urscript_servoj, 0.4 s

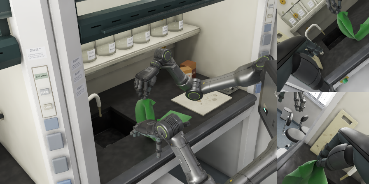R joints 52 28 99 64 -91 -12, 726 -175 293, 21 27 -94, 58 74 34, 0, tips 18 45 150, 24 60 149, 4 59 149, -15 58 145, -33 60 130. L joints 50 32 104 68 -96 -11, 686 204 279, 15 -20 -97, -55 80 -25, 114, tips 18 13 147, 25 -124 148, 5 -125 149, -15 -125 145, -33 -123 122. Torso joints 732. Camera 622 1296 1117, 8 -88 -47, -100 -7 -5
servoj([0.9089, 0.4966, 1.7346, 1.1100, -1.5825, -0.2025]) # right
rq_move(255) # right
set_thumb([0.018, 0.045, 0.150]) # right
set_index([0.024, 0.060, 0.149]) # right
set_middle([0.004, 0.059, 0.149]) # right
set_ring([-0.015, 0.058, 0.145]) # right
set_little([-0.033, 0.060, 0.130]) # right
servoj([0.8728, 0.5583, 1.8093, 1.1854, -1.6819, -0.1990]) # left
rq_move(0) # left
set_thumb([0.018, 0.013, 0.147]) # left
set_index([0.025, -0.124, 0.148]) # left
set_middle([0.005, -0.125, 0.149]) # left
set_ring([-0.015, -0.125, 0.145]) # left
set_little([-0.033, -0.123, 0.122]) # left
set_torso([0.732])

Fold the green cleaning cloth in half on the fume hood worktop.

servoj([0.9088, 0.4951, 1.7359, 1.1067, -1.5832, -0.1999]) # right
set_thumb([0.019, 0.064, 0.144]) # right
set_index([0.024, 0.054, 0.147]) # right
set_middle([0.005, 0.056, 0.148]) # right
set_little([-0.033, 0.061, 0.129]) # right
